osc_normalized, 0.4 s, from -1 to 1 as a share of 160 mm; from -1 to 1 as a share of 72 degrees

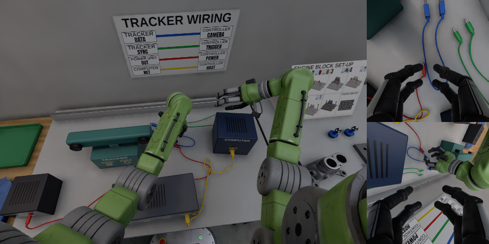R 560 -216 1128, 31 70 -64, -24 71 66, 59, tips 18 -37 147, 18 38 147, -18 21 147, -18 -22 146. L 540 -16 927, 6 9 -99, 79 -61 0, 20, tips 18 18 146, 18 -18 147, -18 -18 147, -18 18 147. Base. Head -6 55. Camera 106 -9 1667, 57 -6 -82, -11 -99 0

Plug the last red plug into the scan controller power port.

[0.000, 0.000, 0.000, 0.000, 0.000, 0.000, 0.06, 0.000, 0.000, 0.000, 0.000, 0.000, 0.000, 0.000, 0.000, 0.000, 0.000, 0.000, 0.000, 0.003, -0.003, -0.097, 0.000, 0.000, 0.000, 0.69, 0.000, 0.000, 0.000, 0.000, 0.000, 0.000, 0.000, 0.000, 0.000, 0.000, 0.000, 0.000, 0.000, 0.000, 0.000, 0.000, 0.000]
